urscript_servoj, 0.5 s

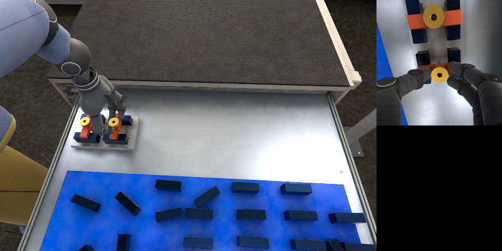R joints 119 1 -104 115 -66 20 116, 527 204 85, 1 1 -100, 1 100 1, 30, tips 0 -27 176, 15 26 178, -15 26 178. Torso joints 624. Base. Camera 848 -98 670, -12 49 -86, 98 20 -3
servoj([2.0687, 0.0088, -1.8096, 2.0016, -1.1477, 0.3452, 2.0226])
rq_move(204)
set_thumb([0.000, -0.027, 0.176])
set_index([0.015, 0.026, 0.178])
set_middle([-0.015, 0.026, 0.178])
set_torso([0.624])
set_base([0.000, 0.000, 0.0000])

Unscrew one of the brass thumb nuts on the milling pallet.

servoj([2.0381, 0.0151, -1.7795, 1.9982, -1.1905, 0.3331, 2.4426])
rq_move(225)
set_thumb([0.000, -0.019, 0.174])
set_index([0.015, 0.019, 0.176])
set_middle([-0.015, 0.018, 0.176])
set_base([0.000, 0.000, -0.0002])
